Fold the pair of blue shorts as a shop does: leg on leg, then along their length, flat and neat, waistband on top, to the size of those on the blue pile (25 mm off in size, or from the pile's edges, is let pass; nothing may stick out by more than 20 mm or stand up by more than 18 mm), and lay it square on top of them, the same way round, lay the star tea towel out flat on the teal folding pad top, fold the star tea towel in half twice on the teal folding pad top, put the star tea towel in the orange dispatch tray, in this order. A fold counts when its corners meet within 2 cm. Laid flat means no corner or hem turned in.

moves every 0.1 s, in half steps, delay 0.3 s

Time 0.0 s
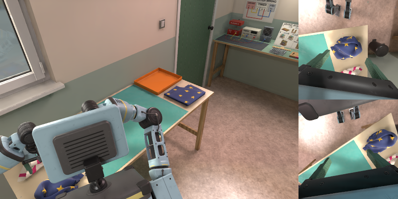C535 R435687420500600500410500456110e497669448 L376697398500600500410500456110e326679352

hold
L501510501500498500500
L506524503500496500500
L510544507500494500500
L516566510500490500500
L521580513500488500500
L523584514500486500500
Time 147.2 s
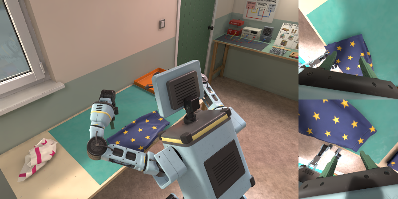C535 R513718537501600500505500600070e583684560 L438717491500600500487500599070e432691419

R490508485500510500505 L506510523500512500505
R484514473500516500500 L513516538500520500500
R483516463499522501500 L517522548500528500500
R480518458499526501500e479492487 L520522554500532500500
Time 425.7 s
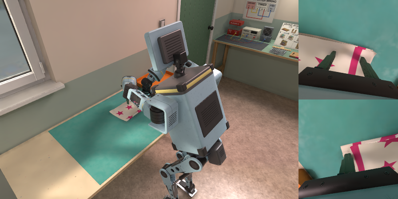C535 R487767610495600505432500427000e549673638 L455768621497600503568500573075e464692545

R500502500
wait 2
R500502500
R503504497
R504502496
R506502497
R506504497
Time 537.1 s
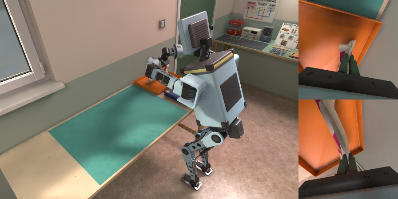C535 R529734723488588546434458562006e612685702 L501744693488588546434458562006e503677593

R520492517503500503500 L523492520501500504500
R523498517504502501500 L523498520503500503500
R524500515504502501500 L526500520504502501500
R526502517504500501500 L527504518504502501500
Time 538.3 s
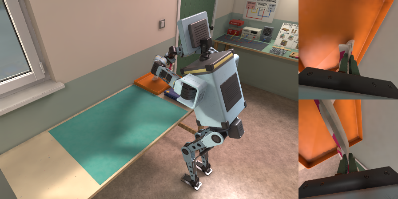C535 R543733732485586549435454560006e628685707 L515744703485586549435455561006e514678602

R518524487484498493500 L520518486487500490500
R520526489484498493500 L521516484487498490500
R521526487484498493500 L520514483487498490500
R521524484484498493500 L520514483487500490500
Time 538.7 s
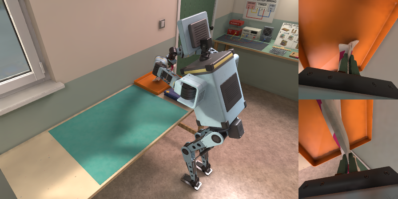C535 R547739730490591540432464564006e630687707 L519749700490591540432465564006e516682604

R522522483484498493500 L520512483487500490500
R522518483483498492500 L521510481487500487500
R522516483483500492500 L520508480487500487500
R517512486487500493500 L515508484490500490500
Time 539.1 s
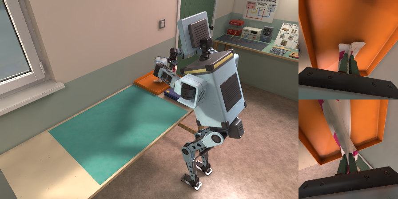C535 R551745727494595529429475566006e632689707 L524752697497595531429476567006e518684604

R513510490490500496500 L510504490493500493497
R507504496494500497500 L506502494
hold
R500500500
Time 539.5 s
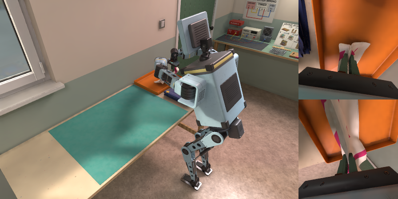C535 R556748723499598519428487568006e633691707 L528754693505597523428487568006e519686605

hold
hold
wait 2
R499502499 L499502501
R496506501 L497504503
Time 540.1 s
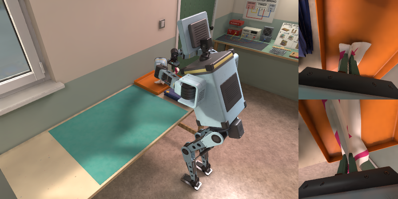C535 R557749723500599516427489568006e633691707 L528754693506597522428490568006e519687605

R492512503499500501500 L493506504501500499500
R490516504 L487510504
R489518503499498501500 L486512503503500497500
R486516503497498500500 L489512503
R486514500497500500500 L484510499
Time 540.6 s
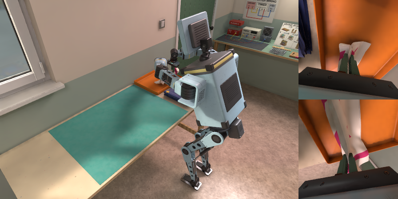C535 R556750723500599516428489568006e632692707 L528755693507597522428490568006e519687605

R484512496 L484510496
R483510494e482498496 L482510496499500499500
R482508496499500499500 L482510496
R482506496 L482510496499500499500
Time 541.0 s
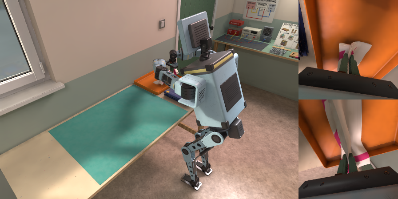C535 R553754724500599514427490568006e630693706 L525757693508597523427490568006e519690605

R484510496499500499500 L480510495
R484508496 L482506493499500499500
R484506490497500500500 L484504490497500500500
R484506490 L483504489
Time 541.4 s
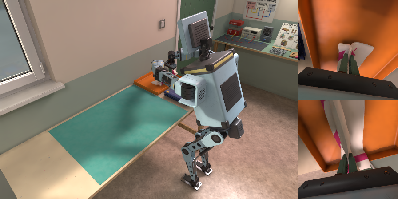C535 R549756722500599513427491568006e625693705 L521760692509597522427491568006e519691604

R486506492 L484504490497500500500
R487504493499500499500 L486502492
R491502494 L491502494497500500500
L494500497
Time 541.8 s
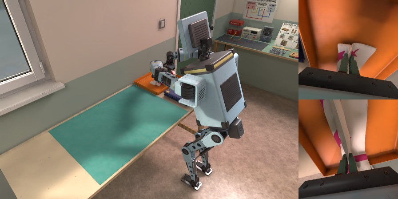C535 R546757721500599512427492568006e622694704 L517761691509597521427492568006e517692603

L499500499
hold
hold
R499500499 L497500497
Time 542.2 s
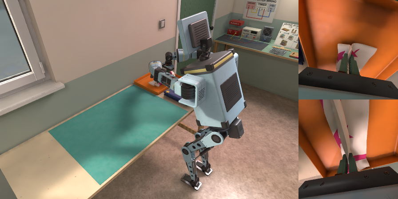C535 R544758719501599511427493568006e619695703 L515761689509598520427493568006e517693603

R496502496497500500500 L496502496499498499500
R490504493 L491502492
R489506492494500500500 L489502489496500499500
R487506490 L486500489496500499500e493494499
R487506490494498500500 L489502489496500499500
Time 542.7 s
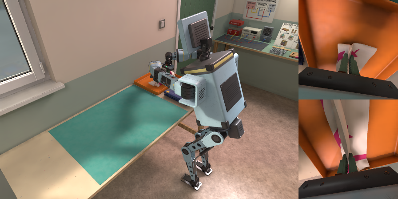C535 R543758719501599511427493568006e619695703 L514761689509598520427493568006e516692603

R486504489 L487502487
R486502489496500501500 L487500487497500497500
R486506489 L487504487496500499500
R486508489496500501500 L487504487
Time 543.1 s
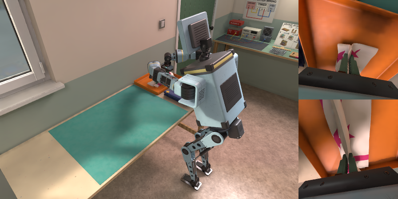C535 R541760717501600507427496568006e616697702 L512762687510598517427496568006e515692602

R487506487496500501500 L487502487497500500500
R487506487496500501500 L487500487
R490506490 L490500490
R493504493 L493502493
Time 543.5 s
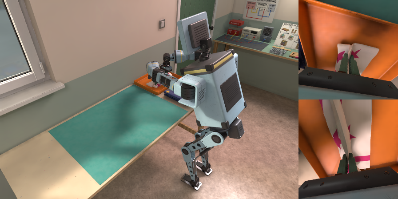C535 R538760715500600504427497568006e614697701 L509762684511598515427497568006e513692601

R497502497 L496502496
hold
hold
hold
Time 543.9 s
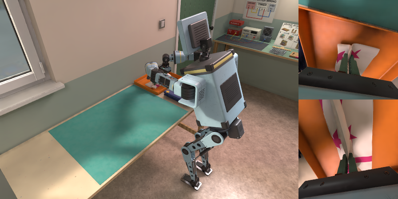C535 R535761712499600502427498568006e612698700 L507762682511598514427498568006e510692599

R499500501 L499500501499500501500
R497502503 L496500504
R493502504 L490500504
R490502504500500503500 L486502506501500501500
R487502504 L486502506
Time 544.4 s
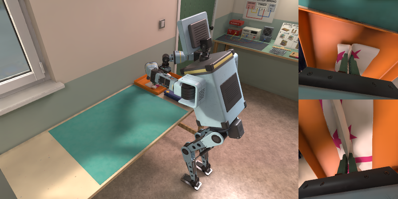C535 R535762712499600502427498568006e612698700 L507762682511598514427498568006e510692599

R490504507501500501500 L487502507503500503500
R489504509501500501500 L487502507
R490504507 L489504506
R494506503 L493506501497500500500
